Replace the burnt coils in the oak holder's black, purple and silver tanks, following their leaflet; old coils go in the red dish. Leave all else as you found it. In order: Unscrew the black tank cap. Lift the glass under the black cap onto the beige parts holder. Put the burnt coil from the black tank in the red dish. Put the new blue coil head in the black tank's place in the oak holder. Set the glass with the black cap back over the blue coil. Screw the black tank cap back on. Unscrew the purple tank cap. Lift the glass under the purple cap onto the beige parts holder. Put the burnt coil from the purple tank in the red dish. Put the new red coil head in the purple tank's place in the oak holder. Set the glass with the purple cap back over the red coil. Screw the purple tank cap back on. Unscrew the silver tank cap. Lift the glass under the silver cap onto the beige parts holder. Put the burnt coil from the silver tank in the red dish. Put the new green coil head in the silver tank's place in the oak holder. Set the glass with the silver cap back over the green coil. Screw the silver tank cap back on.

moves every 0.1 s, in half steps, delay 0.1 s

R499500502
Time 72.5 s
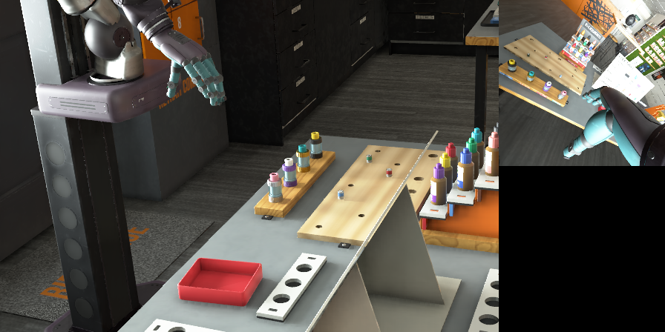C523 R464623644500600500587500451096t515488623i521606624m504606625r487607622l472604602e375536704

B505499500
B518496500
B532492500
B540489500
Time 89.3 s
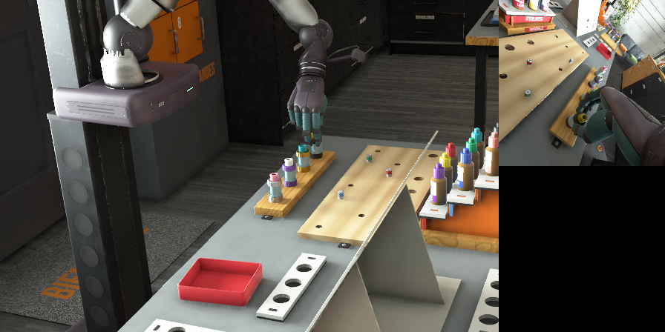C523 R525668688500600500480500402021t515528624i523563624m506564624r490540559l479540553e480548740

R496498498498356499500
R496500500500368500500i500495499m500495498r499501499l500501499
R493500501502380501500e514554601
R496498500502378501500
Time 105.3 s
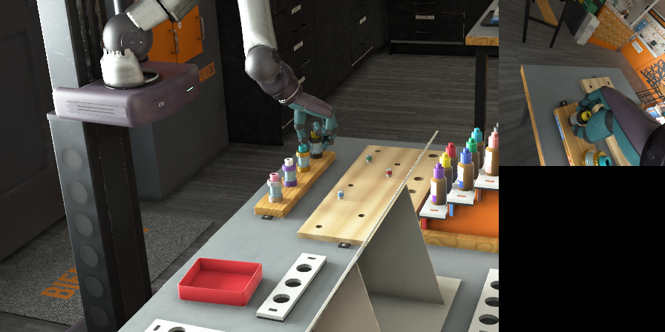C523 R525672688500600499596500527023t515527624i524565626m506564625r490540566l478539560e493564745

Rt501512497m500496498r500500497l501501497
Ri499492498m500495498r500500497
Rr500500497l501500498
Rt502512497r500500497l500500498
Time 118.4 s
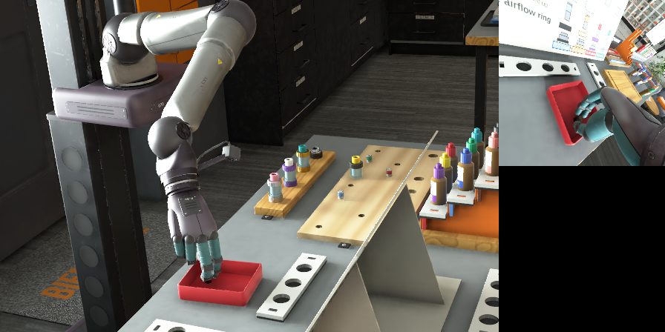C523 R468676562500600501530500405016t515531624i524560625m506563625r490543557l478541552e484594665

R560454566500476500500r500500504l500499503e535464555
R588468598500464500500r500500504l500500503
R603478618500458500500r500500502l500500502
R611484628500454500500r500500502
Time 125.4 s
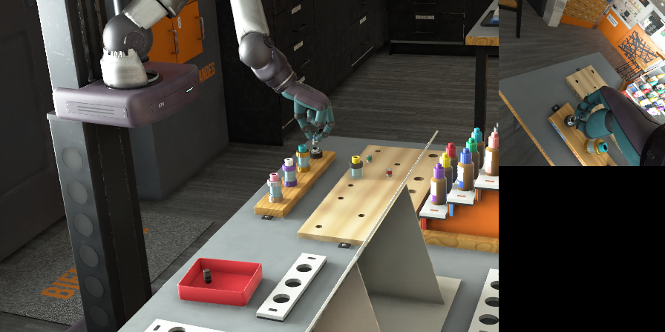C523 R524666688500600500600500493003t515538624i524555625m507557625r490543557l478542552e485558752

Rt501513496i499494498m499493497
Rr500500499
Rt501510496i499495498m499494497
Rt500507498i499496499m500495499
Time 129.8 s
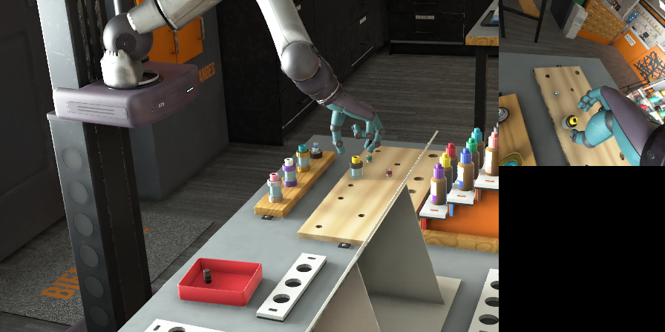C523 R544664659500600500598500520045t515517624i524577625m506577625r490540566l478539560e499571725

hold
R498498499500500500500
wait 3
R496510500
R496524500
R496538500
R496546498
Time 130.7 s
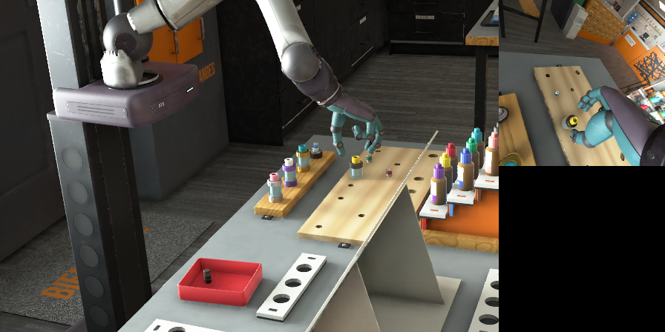C523 R544665659500600500598500520045t515517624i524577625m506577625r490540566l478539560e500572725

R498546499
R496542500
R497534501
R497526501
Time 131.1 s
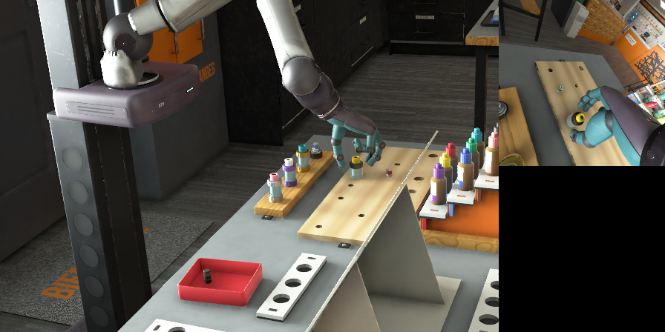C523 R544673659500600500598500520045t515517624i524577625m506577625r490540566l478539560e502576723

R497516501
hold
hold
hold
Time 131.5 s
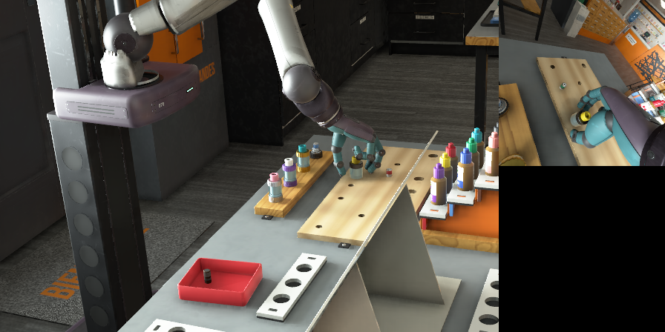C523 R544676659500600500598500520045t515517624i524577625m506577625r490540566l478539560e502577722

hold
Rt500512500i500488500m500489500
hold
Rt500511500i500488500m500488500
Rt500503500i500495500m500495500
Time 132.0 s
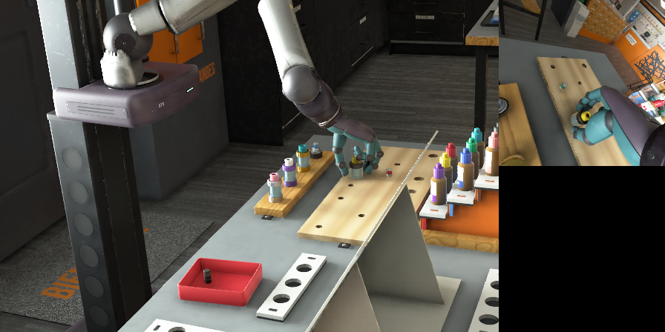C523 R544676659500600500598500520028t515525624i524567625m506568625r490540566l478539560e502577722

Rt500499500i499499500m501500500
Rt501507498i499498499m500499499r500500499l500501499
Rt501514496i499495498m500495498r500500497l501500497
Rt501517495i499492497m500493497l501501497
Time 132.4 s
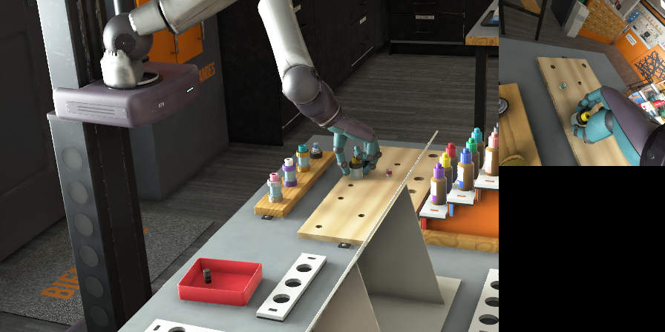C523 R544676659500600500598500520023t515527624i524564626m506565625r490540566l478539560e502577722

R495490502r500500497
R489478510500498500500t501516496i499491498m500492497r500500497l501500497
R477464527500492500500r500500497l500500498
R462456551500486500500r500500497l500500498e481460542
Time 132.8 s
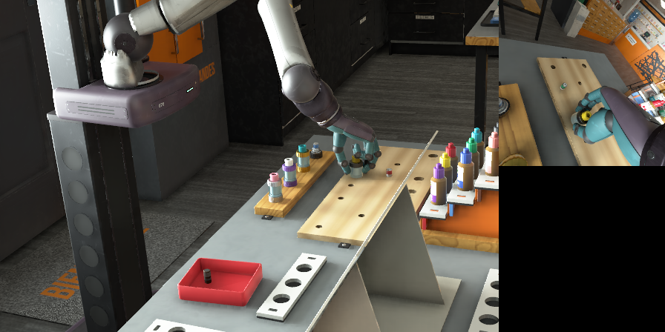C523 R544675659500600500598500520020t515529624i524564625m506565625r490540562l479540556e502576723

R445454574500480500500r500500497l500500498e474452554
R433456591500476500500
R429460595500476500500r500501498l500501498
R433462593502476501500
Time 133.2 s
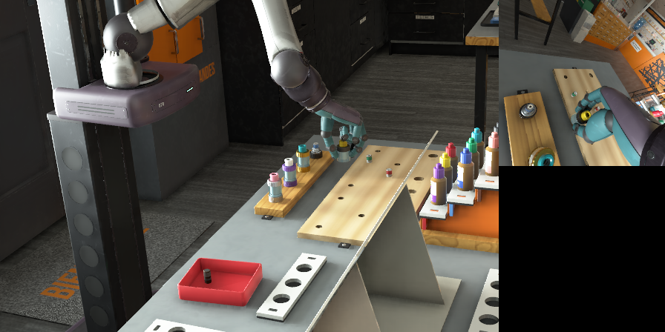C523 R537669669500600499596500529020t515529624i525564626m507565625r490540558l479540553e498569730

R440470585502478501500
R448476573502482501500t502516495r499501499l500501499e467464544
R460490555502486501500
R476504535
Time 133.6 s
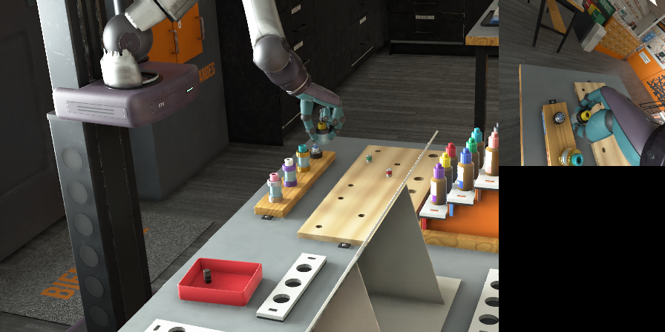C523 R527664683500600500592500540020t515529624i525564626m507565625r490541557l478541552e491561739

R486512516i498491497r500501499
R493510506500498500500
hold
R497500501
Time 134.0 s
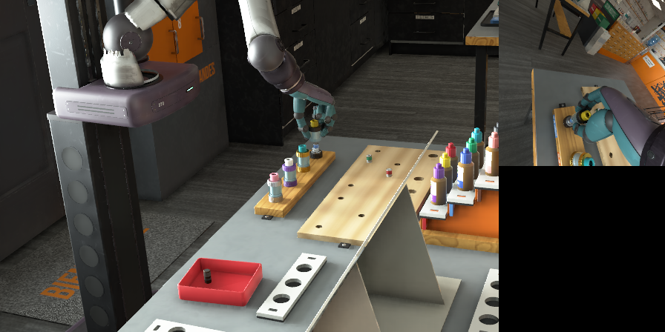C523 R525664688500600500590500544020t516529624i524564625m506565625r490542556l478541551e491560741

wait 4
R498500499
R499502502
R499504502
R499508502
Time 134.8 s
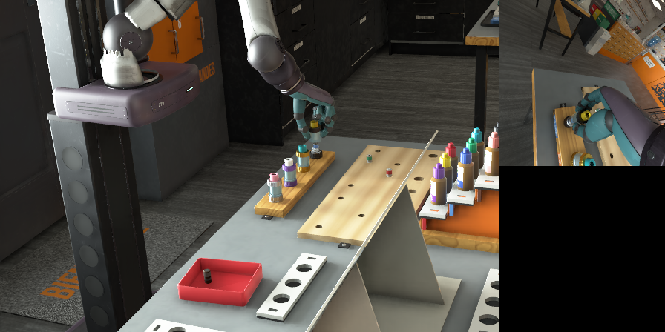C523 R525665688500600500590500544020t516529624i524564625m506565625r490542556l478541551e491560741

R498510499
R498512499
R498512499
R498512499
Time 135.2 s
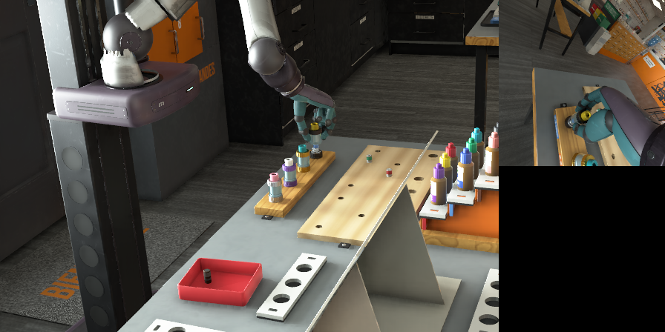C523 R525667688500600500590500544020t516529624i524564625m506565625r490542556l478541551e491561741

R498512499
R498512499
R497514501
R497514501
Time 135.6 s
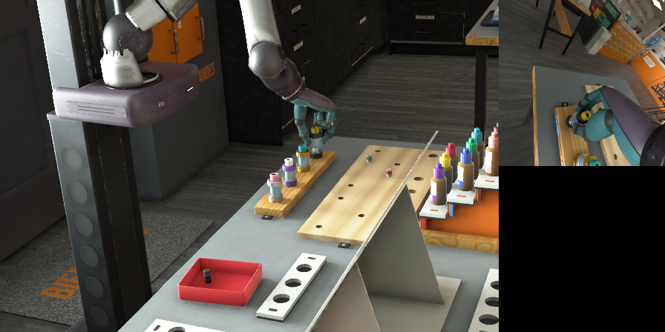C523 R525669688500600500590500544020t516529624i524564625m506565625r490542556l478541551e492562740

R497512501
R498510499
R498508499
hold
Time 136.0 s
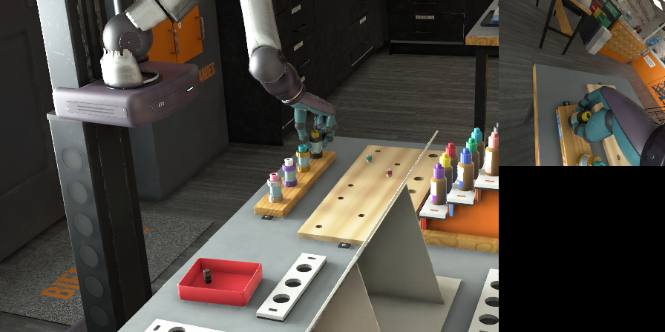C523 R525671688500600500590500544020t515529624i524563625m506564625r490542556l478541551e493564740

hold
hold
Rt501512497i499494498m499494498
Rt500504499i500498499m500498499
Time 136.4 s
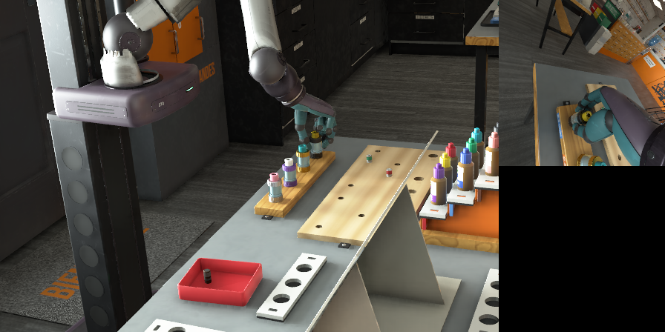C523 R525672688500600500590500544020t516529624i524563625m506564625r490542556l478541551e494564740

R498498499t500499500i500501500m500501500
R498496499500494500500t500497500i500503500m501503500
R498496499500466500500t500496500i500505500m500505500
R496494498500432500500t500490500i499511500m500511500r500500503l500499501e519522467
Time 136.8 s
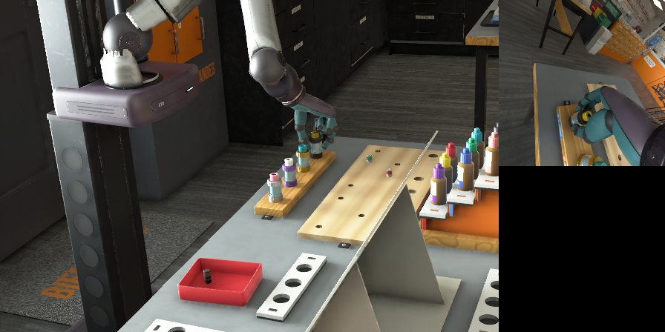C523 R525672688500600500590500544024t515527624i525565625m506566625r490542556l478541551e494564740

R496492498500396500500t500492500i499509500m500508500r500499504l501498505
R496490498500372500500t500496500m500504500r500498507l500499504
R496488498502358501500i500501500r500500504l500499503e529546458
R495488496502350501500r500501503l500500502e528548471
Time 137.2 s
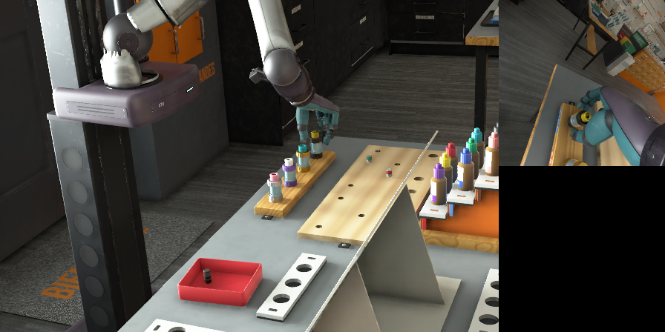C523 R525671688500600499561501579042t515518624i524575625m506575625r490541561l478540555e497568734

R495486496502348501500r500500502e525548487
R497486497502348501500r500500502l501500502
R497488497502348501500
R498492499499348502500r500499501l500500502
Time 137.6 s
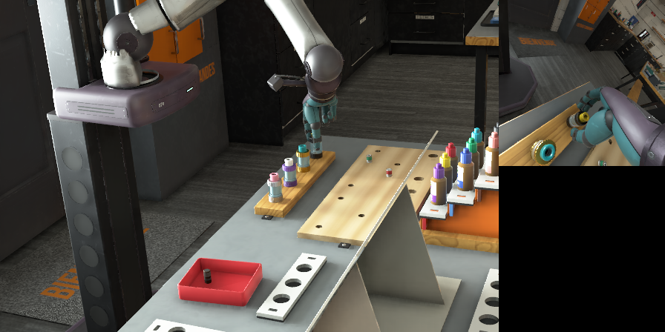C523 R525669688501600500484501599042t515519624i524575625m506575625r490541564l478540557e501575731

R498492499499348502500r500499501
R500494500499348502500l500500501
R500494500499348502500
R500496500499348502500e472500602
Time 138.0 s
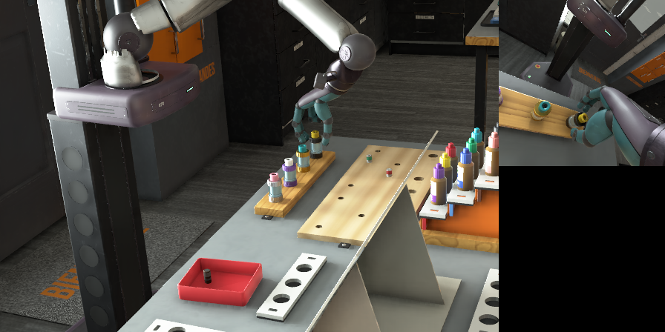C523 R525668688501600500416501555042t515519624i524575625m506575625r490541566l478539559e501578738

R499496502500354500500e463518628
R497496501500362500500e456544647
R497496501499376502500e452554643
R497494501497392501500e450546622
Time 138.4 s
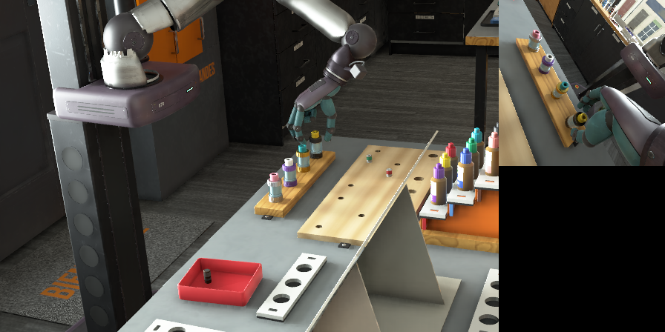C523 R525668688501600501402501478042t515519624i524575625m506575625r490540566l478539559e497580756

R498494499497412501500e452528593
R498496499498430499500e459526573
R496498498498454499500
hold
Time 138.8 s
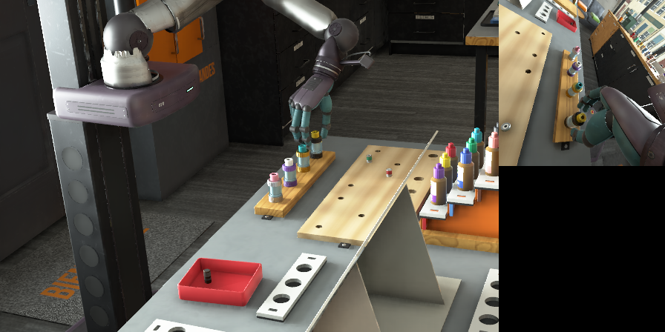C523 R525667688499600501427500432042t515519624i524575625m506575625r490540566l478539559e489586772

hold
hold
hold
hold
hold
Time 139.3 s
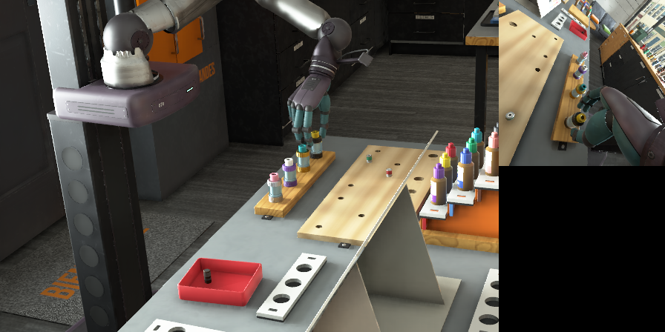C523 R525667688500600500435500424042t515519624i524575625m506575625r490540566l478539559e487587776

R500498500500504500500t500512500i500489500m500489500
R500498500500508500500i500488500
R500498500500510500500t500504500i500495500m500495500
R498500499500514500500t500504498i499500499m500500499
R498500499501530498500t501512496i499497498m500498498r500500497l501500498
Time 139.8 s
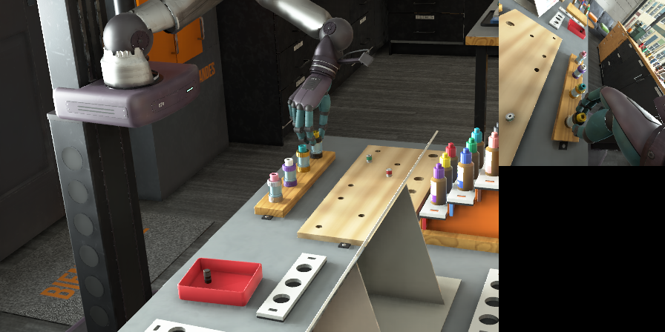C523 R525667688500600500432500426025t515526625i524566626m506566625r490540566l478539559e488587775

R498500499501552498500t502520494i499492498m500493497
R497498497501584498500i499492498r500500497l501500497
R497498497500614500500t503518495i499491498m499493498r500500497
R497498497500634500500t503519495i499490498m499493498l501500498e566530396
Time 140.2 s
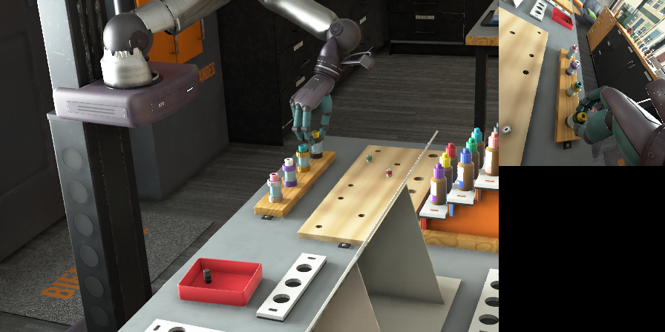C523 R525667689500600500417500444022t514529623i524566625m507565624r490540563l479539557e492589771

R497498497502642501500r500500497l500500498
R496498498502644501500t504519494m500493498l500500498e546482378
R496500498502646501500i498491497r500501497l500500498e531444367
R496500498502646501500e514416366
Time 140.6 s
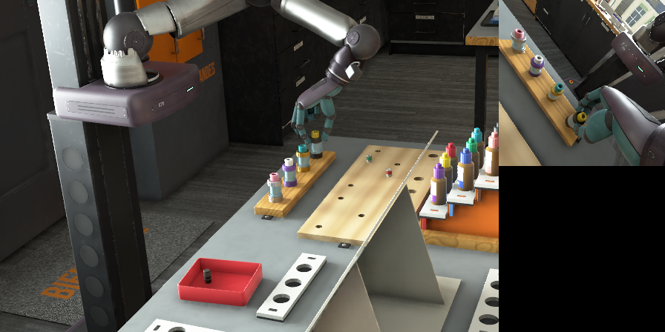C523 R525667688500600499401501514021t513529624i524565625m506565624r490540559l479540554e501592755

R496498498503646499500t505519494r500501498l500501498e500412377
R496498500503646499500
R496498500503648499500
R496498500502648501500r499501499l500501499
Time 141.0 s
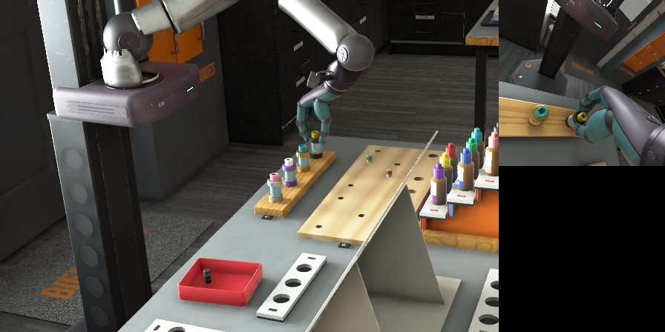C523 R525667688500600499440501580021t514529624i523565625m506565624r490541557l479540552e502580736

R496498500501648498500
R497498501501646498500
R497498501501646498500
R497498501501646498500
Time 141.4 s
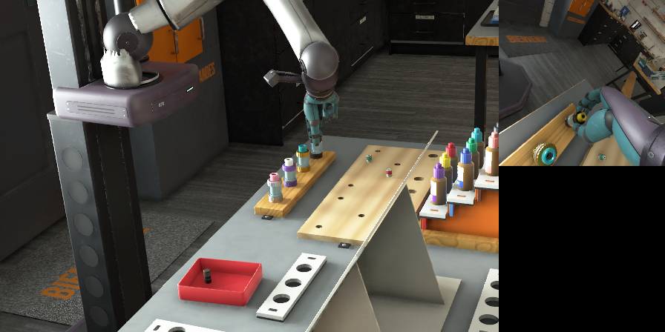C523 R525667688500600499514501599021t514529624i523565625m506565624r490542556l478541551e499572732

R497498501501648498500e462454555
R497498501500648500500
R497498501500648500500
R497498501500646500500e444466602
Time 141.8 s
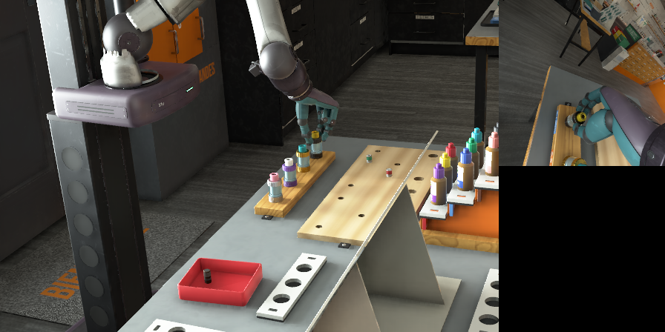C523 R525667688500600500581501559021t515529624i523565625m506564624r490542556l478541551e494564739

R497498501501646498500
R497498501499646497500e431476611
R497498501499644497500
R496498500498630499500
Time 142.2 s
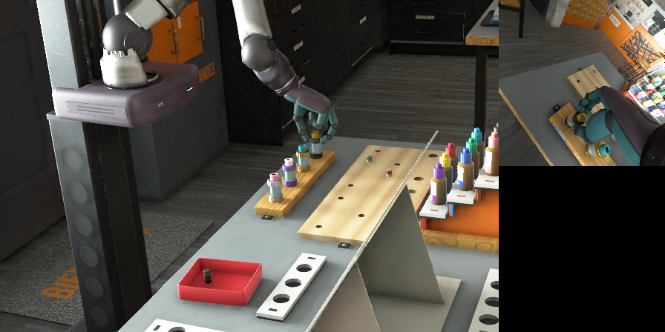C523 R525668688499600501599501485021t515528624i523565625m506564624r490542556l478541551e485559754

R496500500498612499500
R498500499498598499500
R501498498496600498500e466420384
R501496498496612498500t501519494r500501500
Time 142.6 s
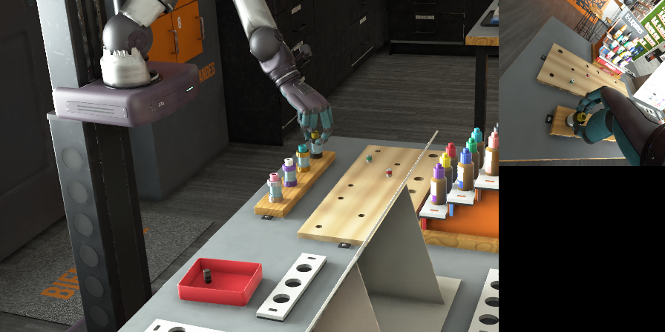C523 R525668688499600501569501428021t516529624i524565625m506564624r490542556l478541551e476550756

R501494498498626499500e511486431
R497496501501638503500
R497498503503644503500t504522493i499494498m500496498
R495498502504646502500
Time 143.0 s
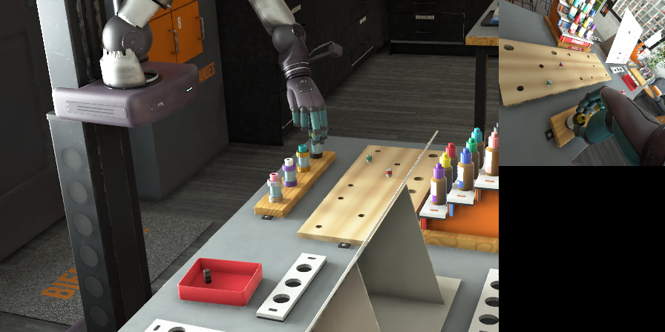C523 R525667688501600499513499401021t512527624i523563624m506563624r490543556l478541551e475544742

R496498500502646501500
R496498500502646501500
R497498501502646501500t506521494e566562450
R496498500502646501500
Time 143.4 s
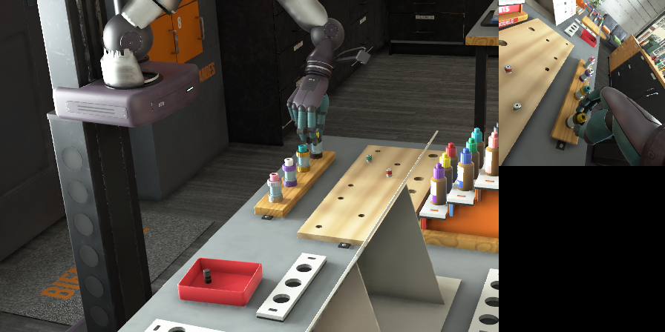C523 R525668688501600499439500421021t513528624i523564624m506564624r490543556l478541551e485552739

R497498501502622501500
R496498500502580501500
R496498498502540501500
hold
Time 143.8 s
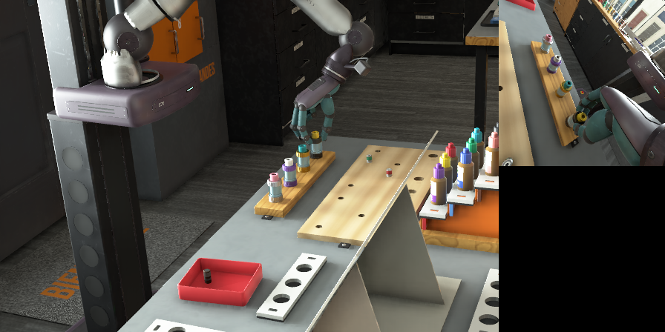C523 R525668688500600499402500478021t514529624i523565625m506565624r490543556l478541551e492560731

hold
hold
R496498498500492500500t502515495i499493498m500495498
R496498498500476500500t501505499i500498500m500498500
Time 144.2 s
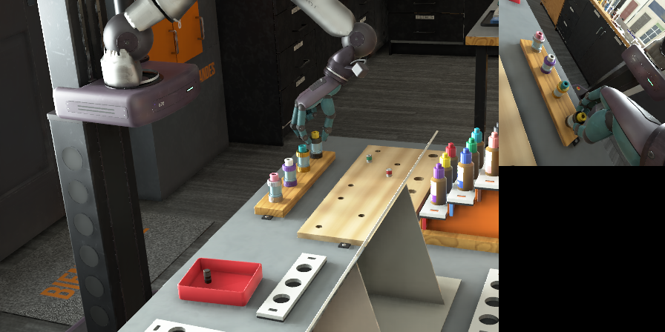C523 R525668688500600500401500484021t515529624i523565625m506565624r490543556l478541551e493560730

R496498498500438500500t500499500i500501500m500501500
R496498498500400500500t500497500i500503500m500503500
R498498499500372500500t500496500i500505500m500505500
R497496501500358500500t500491500i500507501m500510501r500499502l500500503
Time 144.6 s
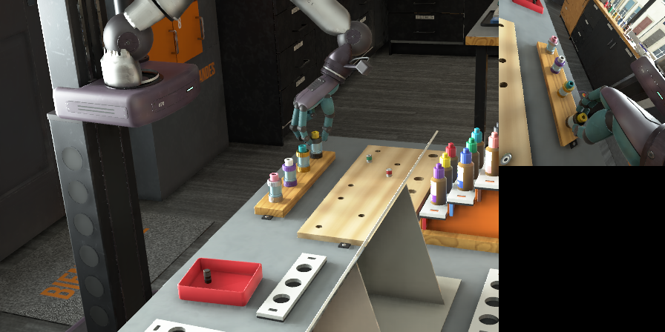C523 R525668688500600500408500460025t515526624i524567625m506566624r490543556l478541551e491558733

R498496504499352502500t500491500i500506501m500507501r500498506l500499503e433440538
R498498504499350502500t500495500i500504500r500499504l501498506
R498498504498350499500t500499500m501501500l501499503
R499500502498350499500t500501500r500500502l500500503
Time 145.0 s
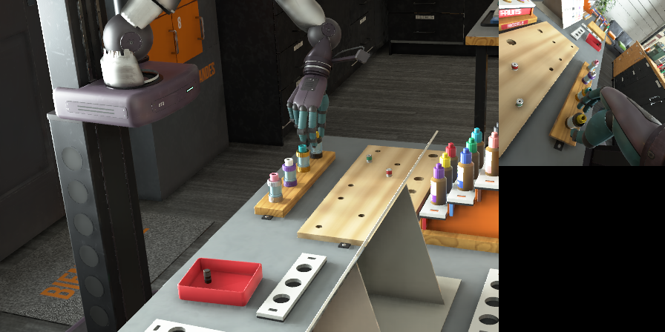C523 R525667688500600500463500407042t515517624i524574626m506575625r490541561l478540555e481549740

R498500504500358500500l500500502
R495502506500368500500r500500502
R492502508502374501500r500500502l501500501e504538594
R492500508502374501500r500500502l501500501e525558592
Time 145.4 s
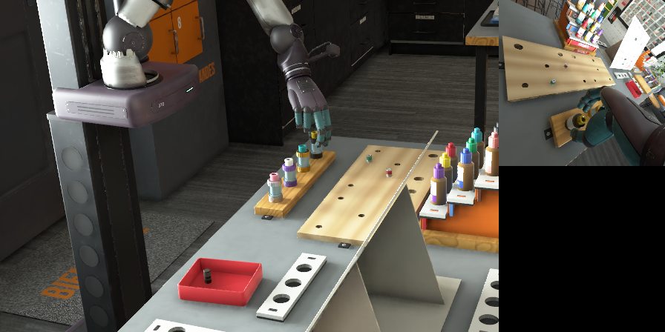C523 R526668687500600499539499408042t515518624i524575625m507575625r490541563l478540558e474544745

R494494504502370501500e544562553
R497492501501364498500r500499501l500499501
R498494499502358496500r500499501
R496496498502354496500e569536415
